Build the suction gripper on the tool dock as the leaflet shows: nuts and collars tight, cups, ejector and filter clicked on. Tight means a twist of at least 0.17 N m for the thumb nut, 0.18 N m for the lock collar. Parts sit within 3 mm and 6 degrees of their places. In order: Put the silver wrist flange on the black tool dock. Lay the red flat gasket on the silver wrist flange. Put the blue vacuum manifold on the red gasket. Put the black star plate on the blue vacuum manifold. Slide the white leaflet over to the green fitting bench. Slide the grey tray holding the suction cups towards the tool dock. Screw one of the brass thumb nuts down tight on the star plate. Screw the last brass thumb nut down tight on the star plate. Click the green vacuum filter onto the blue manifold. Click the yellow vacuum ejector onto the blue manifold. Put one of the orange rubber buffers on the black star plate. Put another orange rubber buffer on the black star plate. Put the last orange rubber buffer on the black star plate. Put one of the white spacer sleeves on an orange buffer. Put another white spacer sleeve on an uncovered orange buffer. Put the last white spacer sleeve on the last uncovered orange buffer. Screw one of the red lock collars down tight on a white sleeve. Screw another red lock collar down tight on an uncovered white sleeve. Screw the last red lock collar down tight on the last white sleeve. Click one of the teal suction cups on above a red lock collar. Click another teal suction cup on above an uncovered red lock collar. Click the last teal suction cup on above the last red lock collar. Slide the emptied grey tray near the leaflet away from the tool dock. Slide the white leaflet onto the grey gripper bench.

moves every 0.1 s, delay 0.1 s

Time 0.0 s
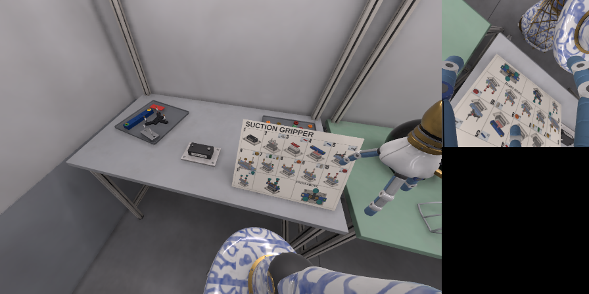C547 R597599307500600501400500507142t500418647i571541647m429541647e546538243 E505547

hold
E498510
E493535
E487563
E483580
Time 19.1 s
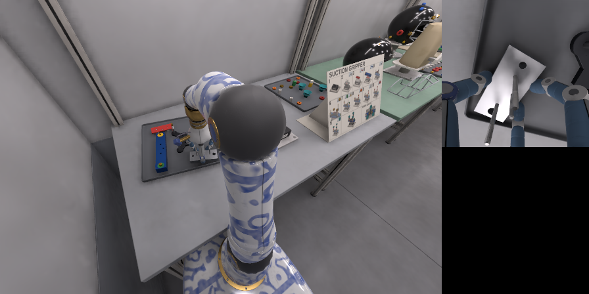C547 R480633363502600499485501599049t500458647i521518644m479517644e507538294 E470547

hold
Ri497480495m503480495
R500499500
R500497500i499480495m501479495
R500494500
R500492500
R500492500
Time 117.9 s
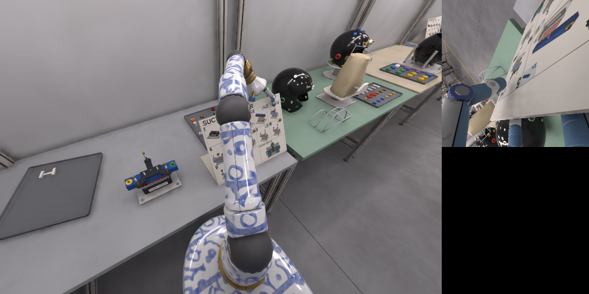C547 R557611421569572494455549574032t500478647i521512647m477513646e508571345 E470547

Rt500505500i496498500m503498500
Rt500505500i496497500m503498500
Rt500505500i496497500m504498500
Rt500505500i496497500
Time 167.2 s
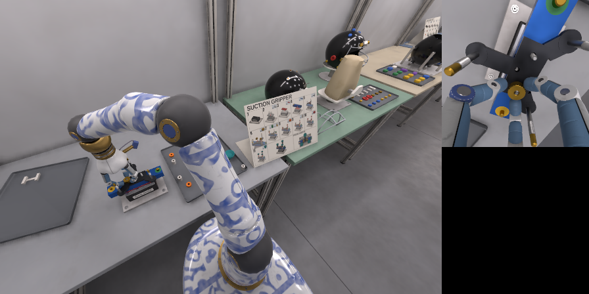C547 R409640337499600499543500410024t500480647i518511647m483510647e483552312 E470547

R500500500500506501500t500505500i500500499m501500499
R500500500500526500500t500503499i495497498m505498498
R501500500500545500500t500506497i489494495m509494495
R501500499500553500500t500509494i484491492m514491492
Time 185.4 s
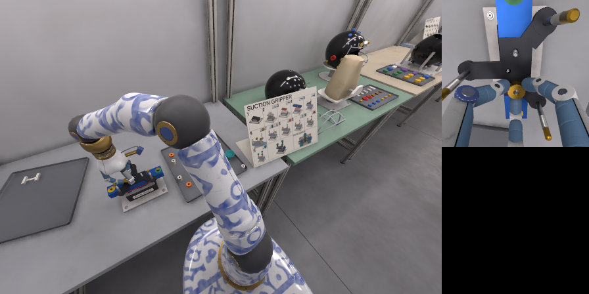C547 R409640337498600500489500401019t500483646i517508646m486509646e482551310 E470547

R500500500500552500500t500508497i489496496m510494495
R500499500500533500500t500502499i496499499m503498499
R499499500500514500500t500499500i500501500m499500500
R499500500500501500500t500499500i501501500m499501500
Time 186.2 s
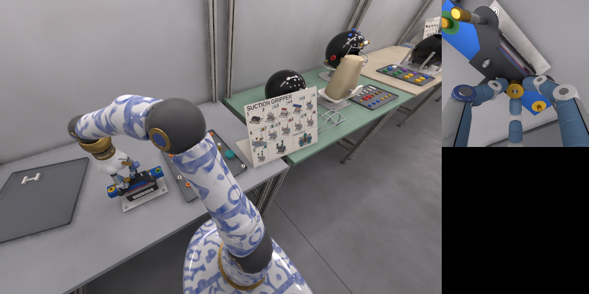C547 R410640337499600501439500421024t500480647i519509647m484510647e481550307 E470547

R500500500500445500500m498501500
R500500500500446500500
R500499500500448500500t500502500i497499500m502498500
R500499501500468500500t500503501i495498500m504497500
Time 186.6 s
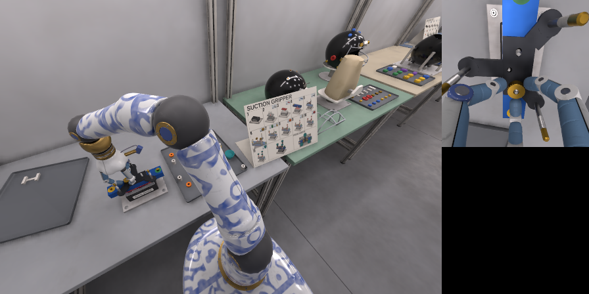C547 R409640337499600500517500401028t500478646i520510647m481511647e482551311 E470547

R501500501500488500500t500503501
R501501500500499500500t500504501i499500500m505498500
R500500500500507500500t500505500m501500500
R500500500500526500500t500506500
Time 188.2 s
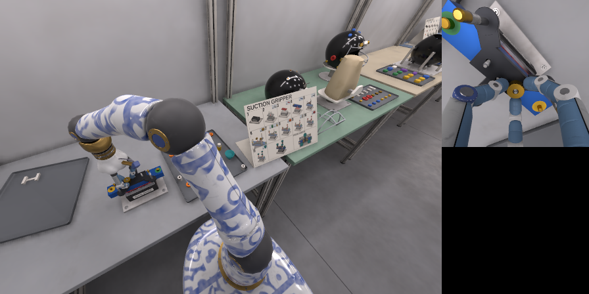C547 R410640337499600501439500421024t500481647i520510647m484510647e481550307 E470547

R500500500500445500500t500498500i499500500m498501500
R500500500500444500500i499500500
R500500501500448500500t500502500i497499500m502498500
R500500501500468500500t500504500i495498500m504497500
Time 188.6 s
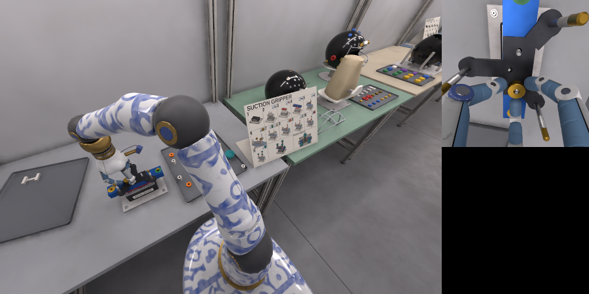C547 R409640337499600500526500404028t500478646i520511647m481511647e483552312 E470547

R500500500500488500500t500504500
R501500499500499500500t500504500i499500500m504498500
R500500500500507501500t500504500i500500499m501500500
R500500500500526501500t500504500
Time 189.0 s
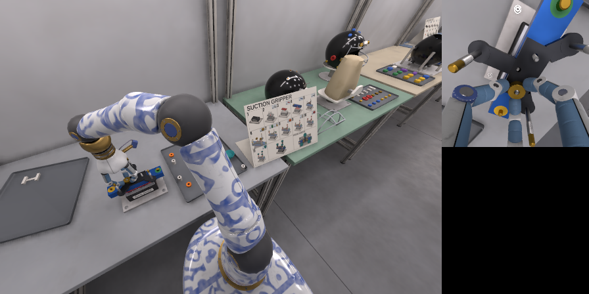C547 R409640337499600500544500410021t500482646i517510647m484509647e483552313 E470547

R500500500500545500500t500502499i493496497m506497497
R500500499500553500500t500506496i488493495m511493494
R500500499500554500500t500510495i484491493m515490492
R500499500500555500500t500510495i484494493m513492493
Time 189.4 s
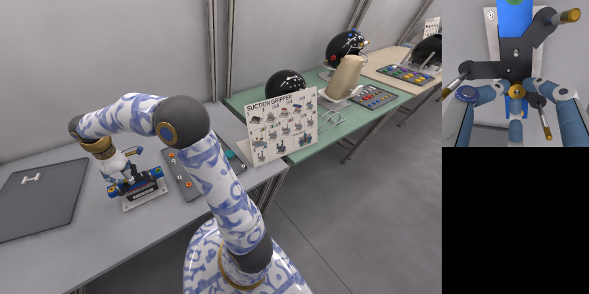C547 R409640337498600501489500401019t500483646i517508646m486508646e482551310 E470547

R500499500500551500500
R500499500500532500500
R499499500500511500500m512493494
hold
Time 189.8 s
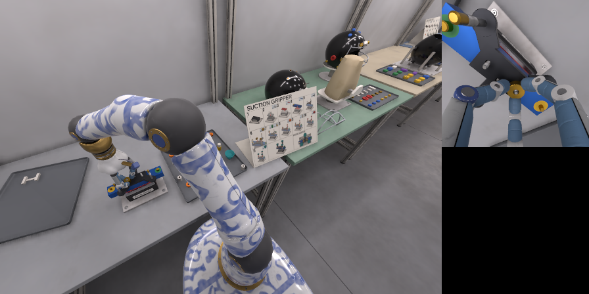C547 R410640337499600502428500430018t500483646i517508646m486507646e481550306 E470547

hold
R500499500500501500500t500508496i488497495m509495495
R500499500500502500500t500503499i496499499m503498499
R499500499500499500500t500499500i501500500m499500500
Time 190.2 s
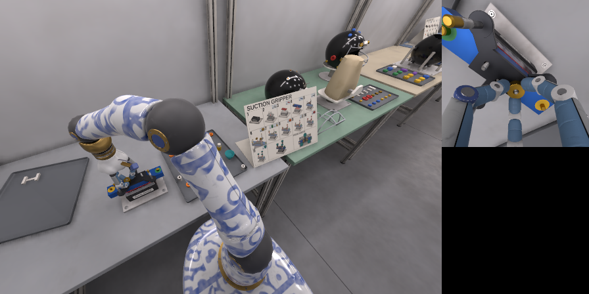C547 R410640337499600501426500432018t500483646i517508646m486507646e480550306 E470547

R499500499500492500500t500499500i501501500m499501500
R500500500500474500500t500499500i502501500m499501500
R500500500500455500500t500498500i502502500m498502500
R500500500500447500500t500498499
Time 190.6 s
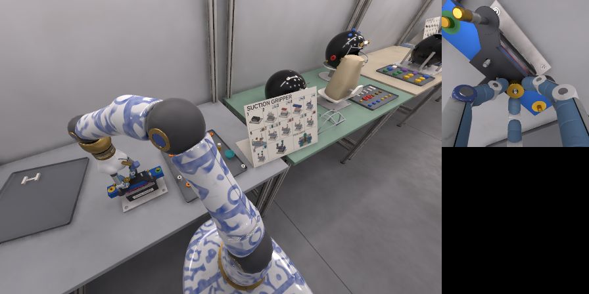C547 R410640337499600501439500421022t500480647i518508647m484508647e481550307 E470547

R500500500500446500500i502501499e503501507
R500500500500445500500i502501500
R500500500500448500500t500502500i497500500m503499500
R501500501500468500500t500504501m505498500
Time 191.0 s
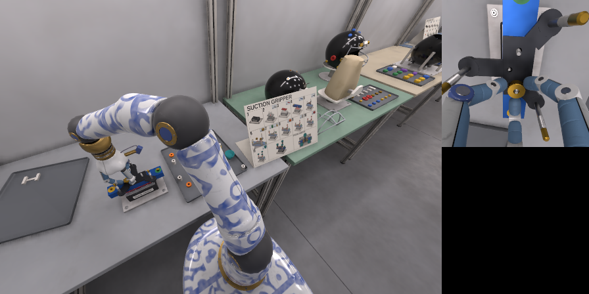C547 R409640337499600500517500401026t500479646i521510646m483509647e482551311 E470547

R501500501500489500500i495499500
R500500500500499500500t500504500i496498500m501501500
R500500500500506500500t500505500i500501500
R500500500500526500500t500506499
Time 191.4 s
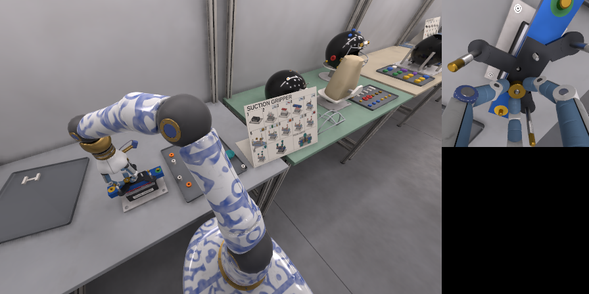C547 R409640337499600500543500410021t500483647i518510647m484508647e483551312 E470547

R500500500500545500500t500502499i495498498m506497498
R500501500500554500500t500505497i488494495m511493495
R501501499500555500500t500509495i483491492m515491492
R500500499500554500500t500510495i483492492
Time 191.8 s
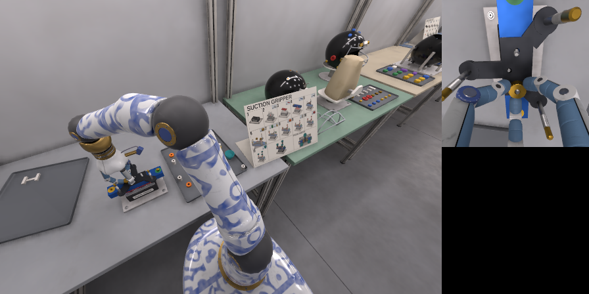C547 R409640337499600500488500401019t500484647i518509647m486508647e482551309 E470547

R500500500500551500500t500508496i487495495m510495495
R500500500500534500500t500503499i496498499m503499499
R499500499500513500500t500499500i501501500m499501500
R499500500500501500500t500499500i501501500m499501500
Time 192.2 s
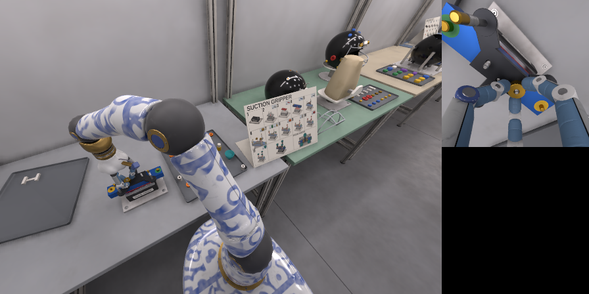C547 R410640337499600501428500431018t500484647i518508647m486507647e480550306 E470547

R500500500500493500500t500498500i502502500m498501500
R500500500500474500500t500498500i502502500m498502500
R500500500500455500500t500496500i504503500m496502500
R500500500500447500500i503502500m497502500
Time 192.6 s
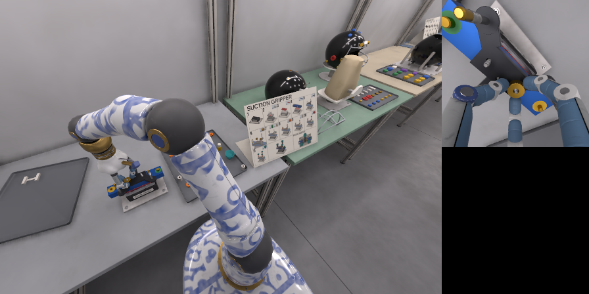C547 R409640337499600501447500415024t500480647i521510647m484509647e481550308 E470547

R500500500500445500500t500497499i501501500
R500500500500445500500
R500500500500448500500t500503500i496500500m503499500
R501500500500467500500t500504500i495498500m505498500
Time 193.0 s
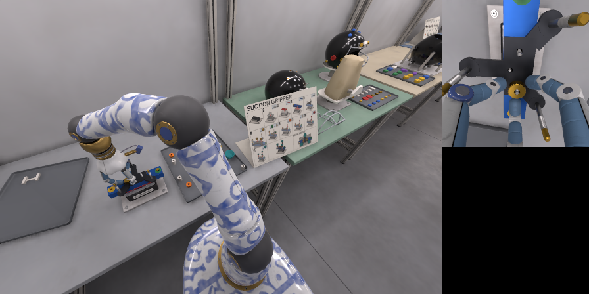C547 R409640337499600500516500401030t500477646i522511647m481510647e482551311 E470547

R501500500500489500500t500504500i495498500
Rt500505500i495497500m502499500
R500500501500506500500t500504500i495497499m501500499
R500501501500526500500t500504500i499500499
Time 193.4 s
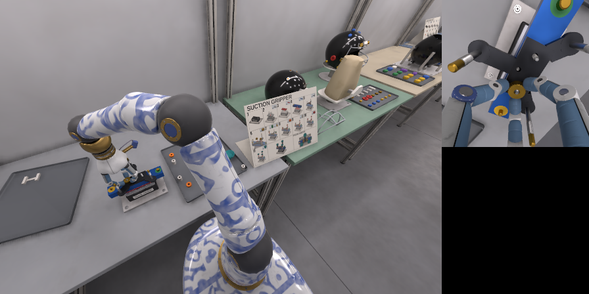C547 R409640337499600500544500410022t500482646i518510647m484509647e483552313 E470547

R500501500500545500500t500502499i495498498m505497498
R500500499500553500500t500505497i490496496m510492495
R500500499500555500500t500509495i485493493m515490492
R500500500500555500500t500510495i484494493
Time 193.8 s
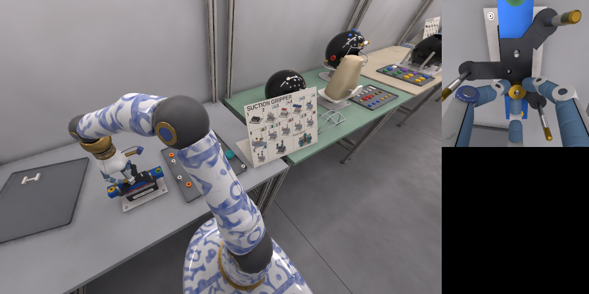C547 R409640337499600500489500401019t500484646i517508647m485509647e482551310 E470547

R499500500500552500500t500508497i488496495m510494495
R499499500500534500500t500502499i496499499m503498499
R499499500500513500500t500498501i502502501m498502501
R499499500500501500500t500497500i502502500m497502500
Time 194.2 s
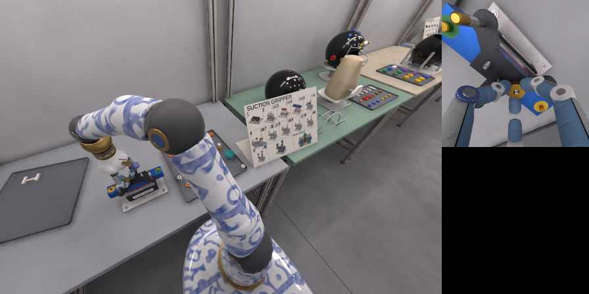C547 R410640337500600501427500431015t500485646i516506646m487507646e480550307 E470547

R500499500500493500500t500497500i502503500m496502500
R500500500500474500500t500497500i502502500m496502500
R500501500500455500500t500497500i503502500m496502501
R500500500500447501500t500497500i501501500
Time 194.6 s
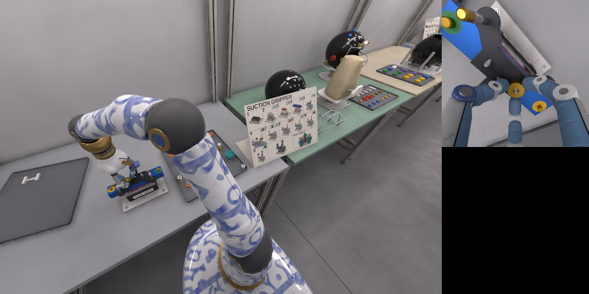C547 R410640337499600501447500415024t500481646i519509647m483509646e481551308 E470547

R501500500500446501500i500501500
R501500500500445500500m499501500e503502506
R500500500500449500500t500502500i497500500m503499500
R500500499500467500500t500504500i495498500m505498500
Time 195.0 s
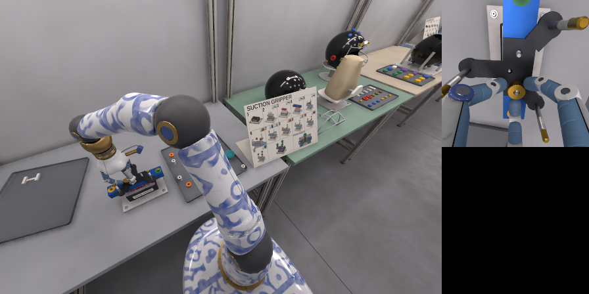C547 R409640337499600500516500401028t500478646i520510646m481510647e482551311 E470547

R501499500t500504500
R500500500t500504500i495497500m505497500
R499500500500506500500t500504500i500500499m501500499
R499500500500526500500t500502500i500500499
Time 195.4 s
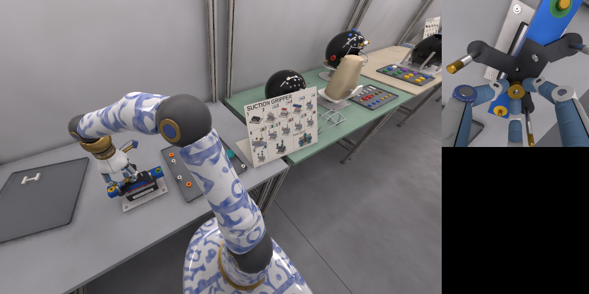C547 R409640337499600499544500410021t500482646i517510647m484509647e483551312 E470547

R499501500500545500500t500503499i492496497m507496497
R500500499500553500500t500506497i485493494m512493495
R500500499500555500500t500510495i482492492m515491493
R500500500500555500500m513492493
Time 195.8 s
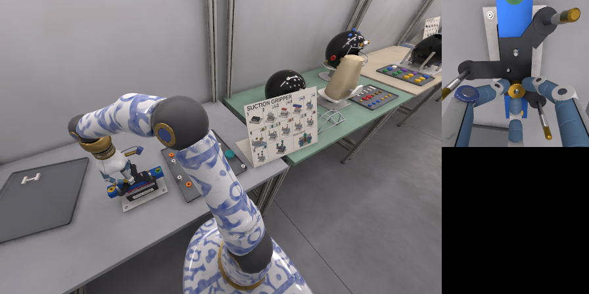C547 R409640337499600500488500401019t500483647i517508647m486508647e482551309 E470547

R500499500500551500500t500511494
R500499500500532500500m512494493
hold
hold
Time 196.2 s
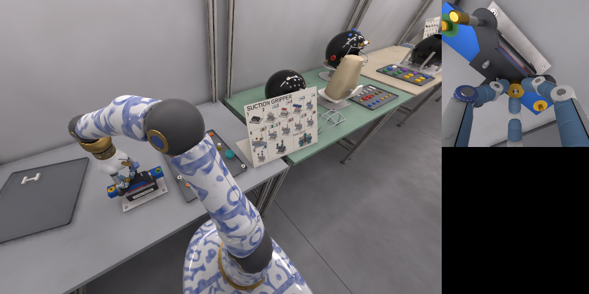C547 R410640337499600501427500432018t500483646i516508647m486507646e480550306 E470547

Rt500510495i485494493m511495494
R499499499500500500500t500508497i488495495m509496496
R500499499500502500500t500503499i496498499m503499499
R500499500t500499500i501500500m499500500
R500500500500499500500i501501500m499501500
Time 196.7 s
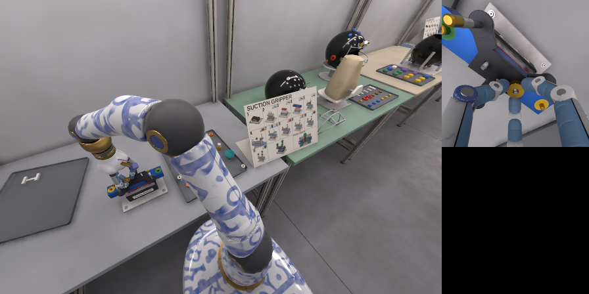C547 R410640337499600501426500432019t500482647i517508647m486507646e480550306 E470547

R500500500500493500500t500499499i501501499m499501499
R500500500500474500500t500498500i502502500m498501500
R500500500500455500500t500497500i503502500m497502500
R500500500500447500500t500498500i502501500
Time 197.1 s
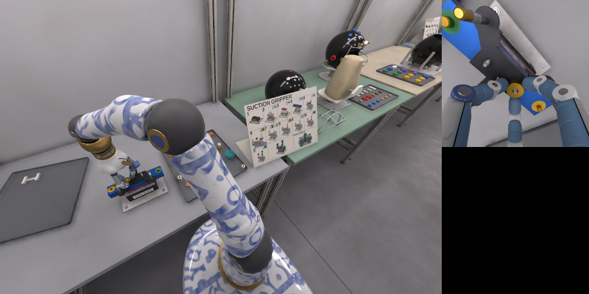C547 R409640337499600501447500415024t500480646i519510647m484508646e481550308 E470547

R500500500500446500500m497502500
R501500500500445500500i500501500
R501500500500449501500t500503500i496499500m503499500
R501500500500468501500t500505500i494498500
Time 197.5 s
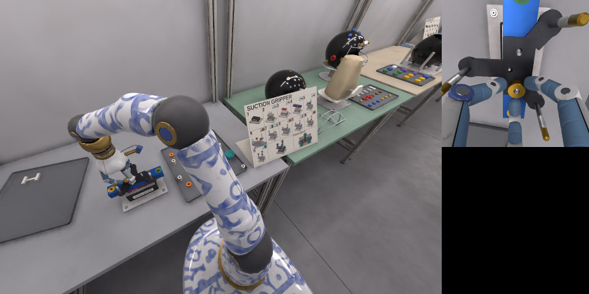C547 R409640337499600500516500401028t500478646i520510647m481510646e482551311 E470547

R500501500500488500500m504498500
R500501500500499500500t500505500i495497500m504498500
R500501501500507500500t500501499i497498498m502499499
R499501501500526500500t500505497i491495495m507496496
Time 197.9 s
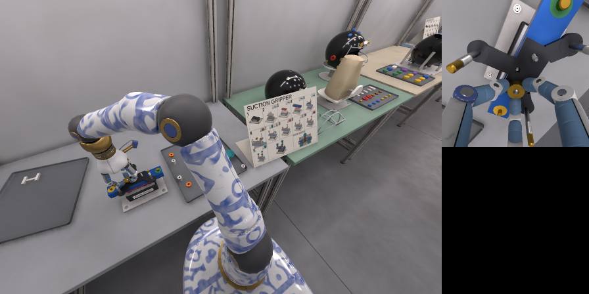C547 R409640337498600499544500410021t500482647i517510647m484509647e483551312 E470547

R499501500500545500500t500509496i487493493m513493493
R499500500500554500500t500510495i485493492m513491492
R499500500500556500500
R499500500500556500500i485495493
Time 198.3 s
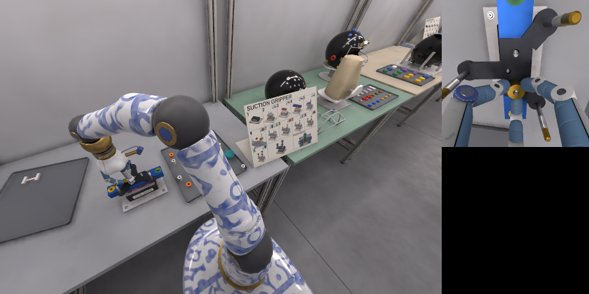C547 R409640337499600500490500401018t500483646i516507646m486510646e482551310 E470547

R499500500500552500500t500507497i488497495m508492495
R499500500500535500500t500503499i496499499m503497499
R499499500500514500500t500499501i502501501m498501501
R499499500500502500500t500498501i503502501m498502501
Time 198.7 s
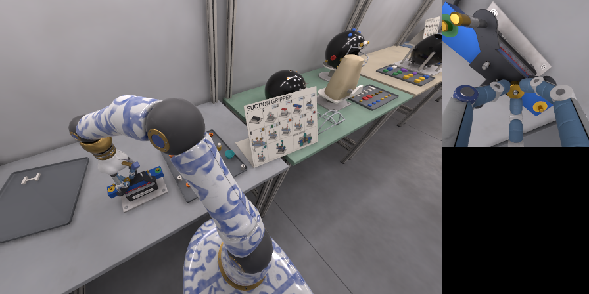C547 R410640337499600501428500431016t500484646i515506646m487509645e480550306 E470547

R500500500500493500500t500498500i503502500m497502500
R500500500500474500500t500497499i503502500m497502500
R500500500500455500500
R500499500500446500500
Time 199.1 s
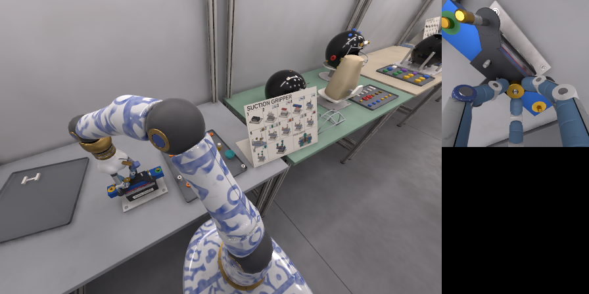C547 R410640337499600501439500421023t500481646i518508646m485511646e480550307 E470547

R501499500500446500500
R500500500500446501500t500499501i500501500m499500501
R500500500500448501500t500500501i497501500m500498501
R500500500500467500500t500503501i495499500m502497501
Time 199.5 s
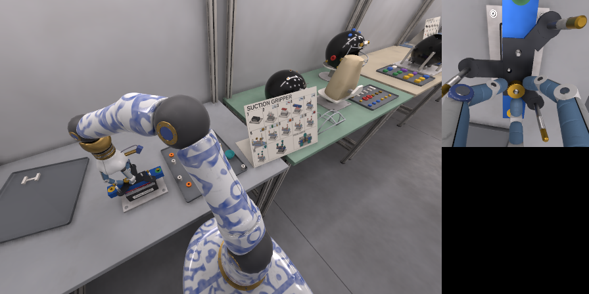C547 R409640337499600500516500401026t500479646i520509646m483511646e483551311 E470547

R500500500500489500500t500504500i495499500m504497500
Rt500505500i498499500m505497500
R500501500500506500500t500505500i500500499m501499500
R500501500500526500500t500501500i497499499m503498499
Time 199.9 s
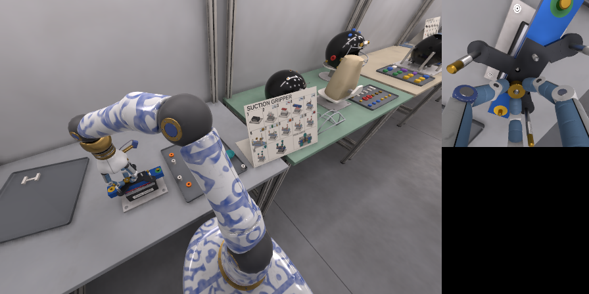C547 R409640337498600499544500410021t500482647i517510647m484509647e483552313 E470547

R500501500500545500500t500504497i491496496m507495496
R500501500500553500500t500508495i485493493m512492493
R500500500500556500500t500511495i483493492m514491492
R500500500500556500500m513492493
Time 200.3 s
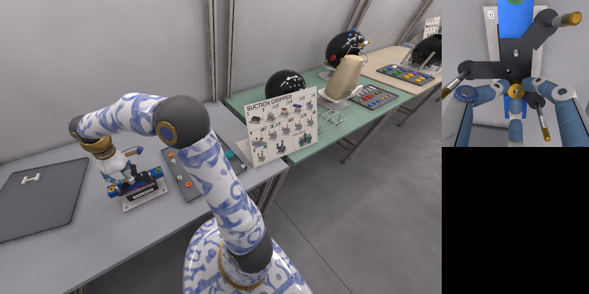C547 R409640337498600500490500401019t500483646i517508646m486508646e482551310 E470547

R500500500500551500500t500507497i488496495m510494495
R500500500500534500500t500502499i496499499m503498499
R499500500500513499500t500499500i501500500m500501500
R499500500500501500500t500499500i501501500m499501500
